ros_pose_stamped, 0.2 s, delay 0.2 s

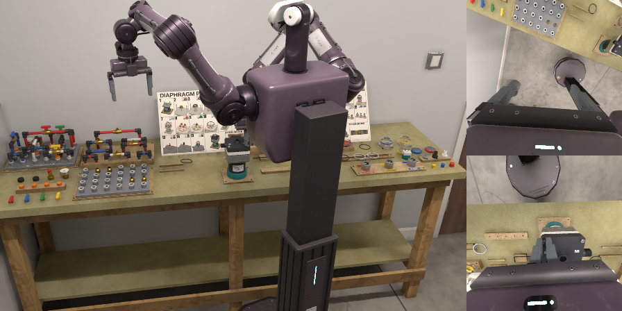R 381 -4 184, 0 0 -100, 20 98 0, 7. L 314 466 497, 0 0 -100, 0 -100 0, 110. Base. Camera -1135 756 1064, 80 -36 -49, -41 -91 0
right_pose: {position: {x: 0.3808, y: -0.0038, z: 0.1844}, orientation: {x: 0.102, y: 0.995, z: 0.000, w: 0.002}}
right_gripper: {position: 0.0068}
left_pose: {position: {x: 0.3138, y: 0.4664, z: 0.4967}, orientation: {x: 1.000, y: 0.000, z: -0.001, w: 0.001}}
left_gripper: {position: 0.1100}
base: {forward: 0.0000, left: 0.0000, turn_left: 0.000}

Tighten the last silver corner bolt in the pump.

right_pose: {position: {x: 0.3807, y: -0.0040, z: 0.1846}, orientation: {x: 0.469, y: 0.883, z: 0.002, w: -0.001}}
right_gripper: {position: 0.0002}
left_pose: {position: {x: 0.3145, y: 0.4664, z: 0.4964}, orientation: {x: 1.000, y: 0.000, z: -0.001, w: 0.001}}
base: {forward: -0.0001, left: 0.0000, turn_left: 0.000}
